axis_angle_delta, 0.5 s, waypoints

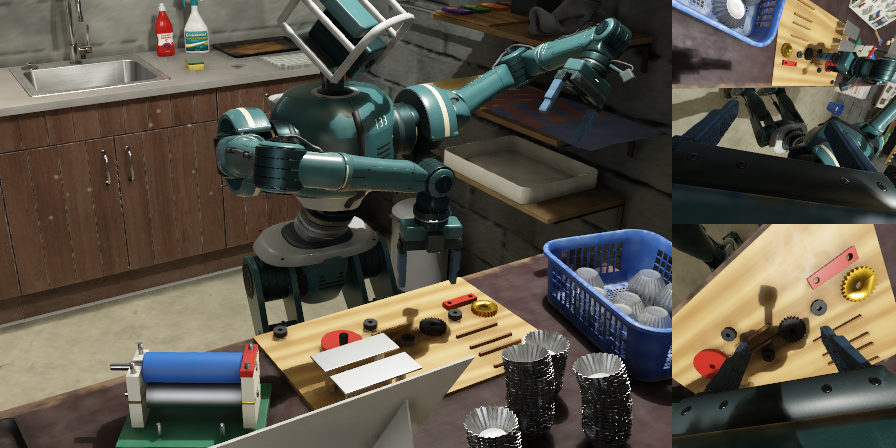R 370 35 111, 0 -1 -100, 31 95 -1, 89. L 264 420 346, 10 -61 -79, -2 -79 61, 110. Base. Camera 1522 -715 851, -82 39 -42, 43 90 0

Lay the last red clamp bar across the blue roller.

right position: -3.2 10.5 -3.7; rotation: 0.03 0.00 1.00 22.1
left position: 0.0 0.0 0.0; rotation: -1.00 -0.08 -0.02 0.1
base: 0.0 0.0 0.0
